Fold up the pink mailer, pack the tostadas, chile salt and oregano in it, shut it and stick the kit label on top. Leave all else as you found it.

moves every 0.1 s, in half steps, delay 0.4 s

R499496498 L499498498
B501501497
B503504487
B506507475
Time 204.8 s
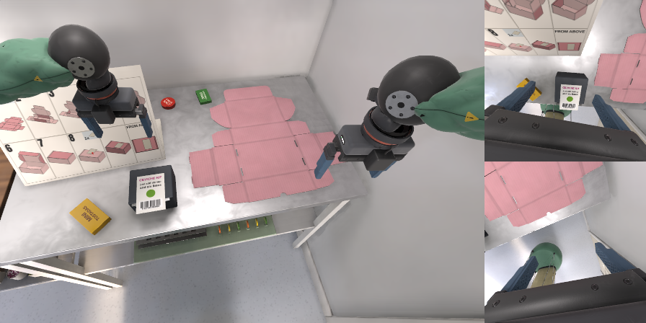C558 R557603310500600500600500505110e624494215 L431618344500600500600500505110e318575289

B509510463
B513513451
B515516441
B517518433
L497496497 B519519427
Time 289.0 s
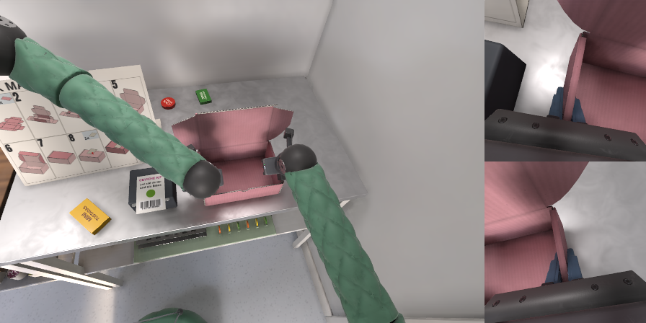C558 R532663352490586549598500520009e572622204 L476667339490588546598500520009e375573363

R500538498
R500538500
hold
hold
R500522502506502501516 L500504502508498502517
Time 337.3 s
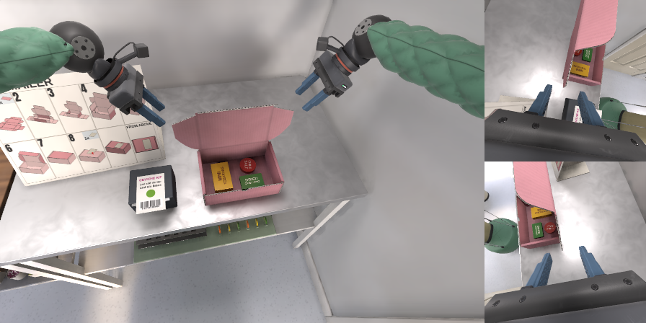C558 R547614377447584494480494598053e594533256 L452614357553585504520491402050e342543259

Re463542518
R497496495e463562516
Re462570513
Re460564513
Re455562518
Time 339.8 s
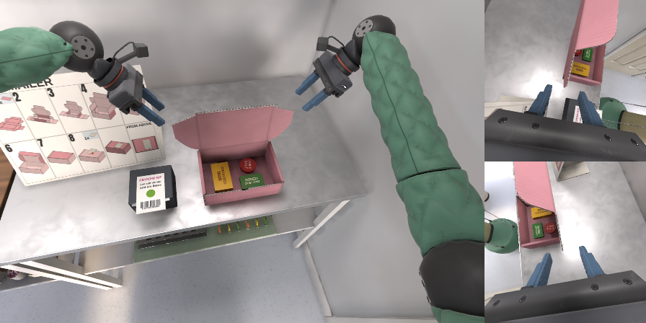C558 R547614377446584494480494598053e577579251 L452614357553585504520491402050e342543259

Re444484530
hold
hold
hold
hold
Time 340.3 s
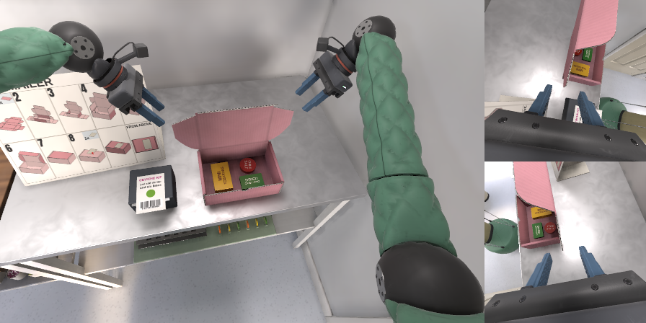C558 R547614377446584494480494598053e565585253 L452614357553585504520491402050e341543259

hold
R484522490490500498500 L517524496
R469548484480500497487 L536552496500500500490
R461558482480500497500 L542562496500502500500
R466550486486500497460 L535550498502500499460e557536520
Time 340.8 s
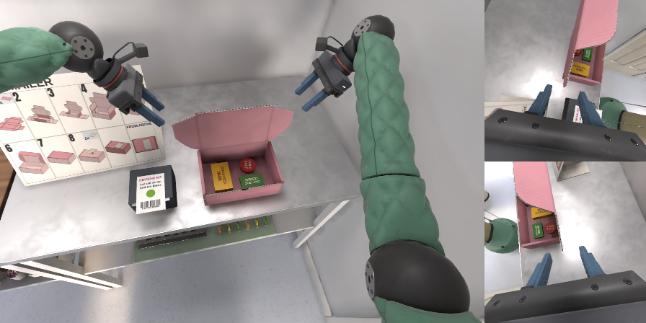C558 R546614377447584494480494598053e562586253 L452614357553585504520491402050e341543259

R478530489494500499460 L521528497502500500460e542524512
L507506496502500500475e531516509
hold
R498494493500504500500 L501494496500498500500
R498496491500516498500 L502494492500486500500
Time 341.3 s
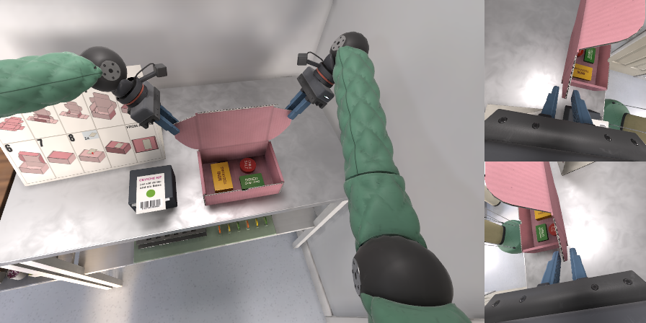C558 R539626374449584483480508598008e557586255 L460627357554584503520491402014e348550261

R499496485500530498500 L504496484500470502500
R499496477501544496500 L508494477499454504500
R499494471503554497500e491572453 L511492472501444504500e501468506
R495496470505556497500 L513494472501444504500e510466511
R493496470505556497500 L515496473501446502500e517504508
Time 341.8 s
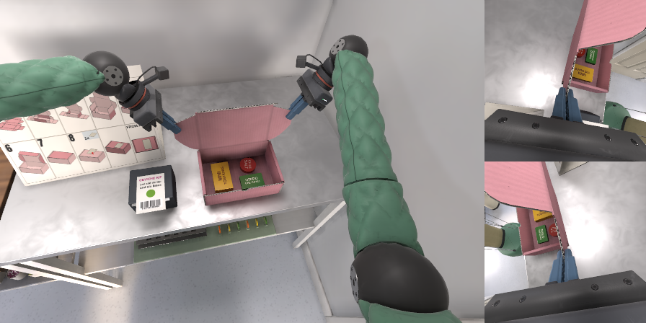C558 R539626373449584485484508598002e557589253 L461627357553585506523492403002e348549261

R489498471505558497500 L518498476503444503500e518550500
R487502470507560498500 L521500474505440503500e523562499
R483504469508560500500 L522502477508440502500
R481504467510560502500 L526502475510438502500
R481504469514560503500 L528502476512440501500
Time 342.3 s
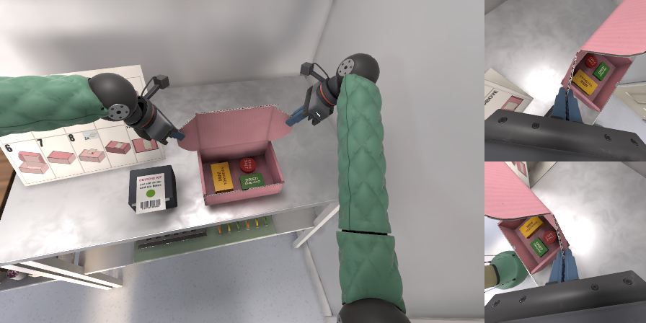C558 R539626367450586511530505595002e557611237 L464626351542586529564495424002e344541260

R481506469515558506500e433556443 L530504476515440499500
R479508468517560508500e420554440 L530508478517440498500
R476510470518560511500e414550438 L529510480519440496500
R474512471521558513500e406544436 L529512482524440495500
R475514474523556514500 L529514482526442494500
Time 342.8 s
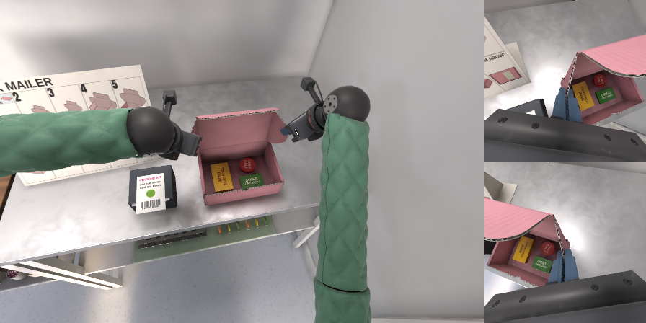C558 R536627359465584542576499566002e548630219 L470627345516584552595502469002e350551261

R483518475527540515500 L523518481530460497500e565548501
R492522475532518512500 L511522478533482502500e540536497
R500528473539504509500 L506526475538496505500e526532494
R505532472544498506500 L505530472543502508500e524534493
R507536473548496505500 L503536472547504511500e529536492
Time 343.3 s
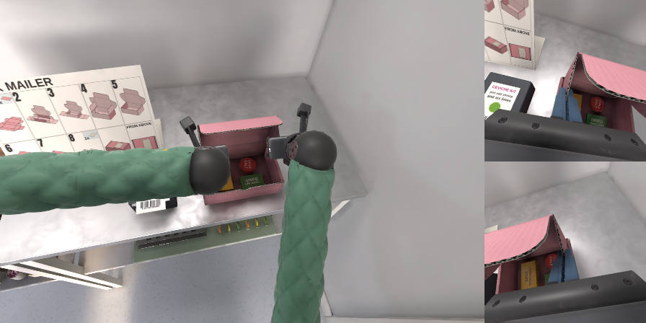C558 R530629352488572569599501517002e525644200 L478630341484572568597499523002e369564265

R506542477550494504500 L500540475546506513500e531538491
R507540481549492501500 L499538479544508515500e533534491
R508542483545494501500 L500540482542508514500e537536492
R507528489531496501500 L501524488529506509500e528526494
L499510494514502503500
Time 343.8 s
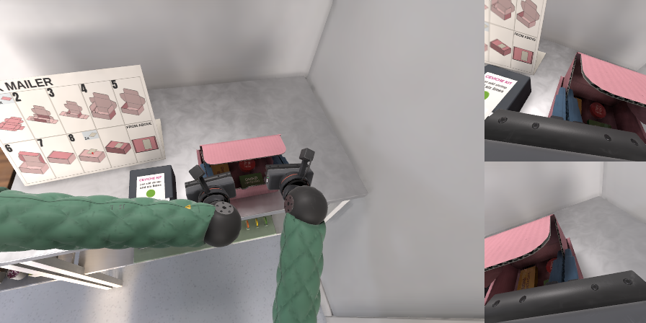C558 R530638345486539591599505513002e521653177 L480638334477539589596495527002e376572264

hold
hold
hold
hold
L500498498502500500518
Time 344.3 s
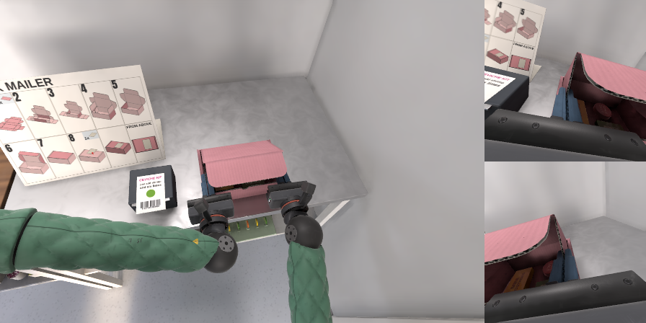C558 R532645342482513597598503518002e541655163 L480645332478514597597497522002e381578262

R498500500 L501498496502498500500
L504496484
L504492468500500500500
L493484453492508506500e481484504
L479472450484516517508e456458510
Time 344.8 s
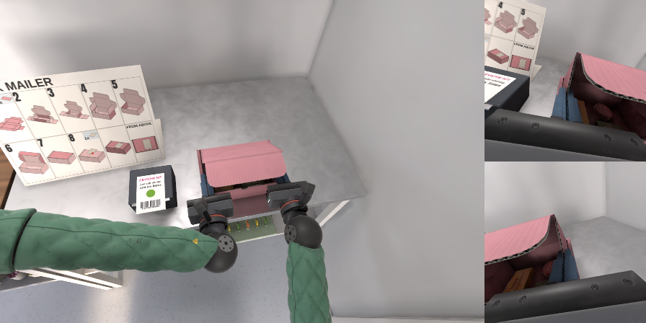C558 R532645342482513597598503518002e540655163 L480646332478514597597498522012e382578262

L461458458472528530500e424418517
L448450467461538542506e407386519
L463438483455544549500e421360522
L489432495453546548507e452356521
L507426504453546550500e476348521
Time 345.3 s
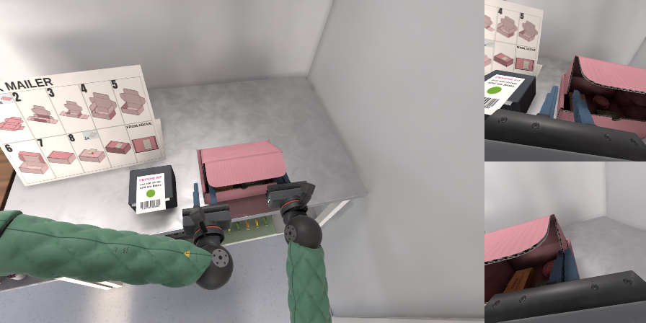C558 R532645342482513597598503518002e540655163 L479642322484520597599507515028e377574263

L515426506453544550505e500350518
Re499496512 L534434512453544548500e532354520
L551452518454542545505e567376520
Re497500514 L575466528457540543500e602400522
L591480532459536542504e628428523
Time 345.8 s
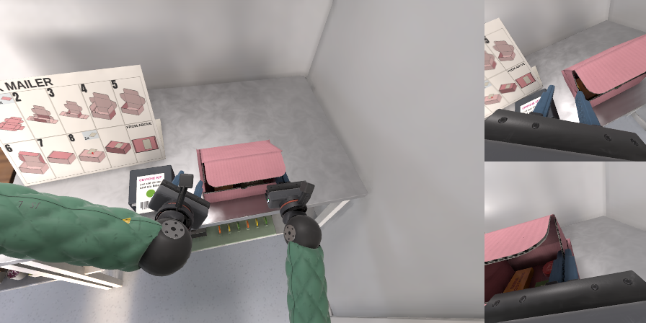C558 R532645342482513598598503518002e540655163 L473626319504556583583544466046e361540268

L601486533462534538500e637458521
L596496527465532535500e636488514
L579500521475524525500
L561512513484516517500
L548522507489510510500
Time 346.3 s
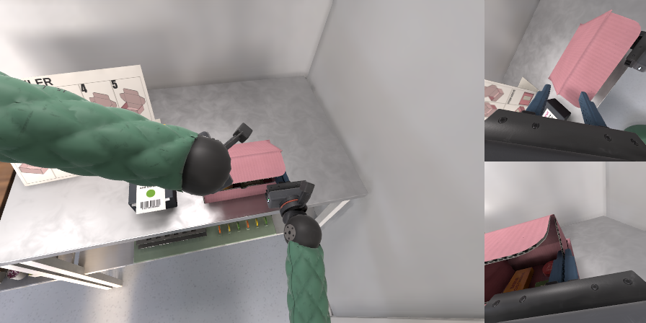C558 R531645343482513597598503518002e540655163 L490617327501584554544548424055e379509273

L540526505494508507500
L530530503497506503500e549540501
R499498498498500500514 L521530505498504501500e543536500
R500498500e506494518 L509532506e529540501
L499532506500500500500
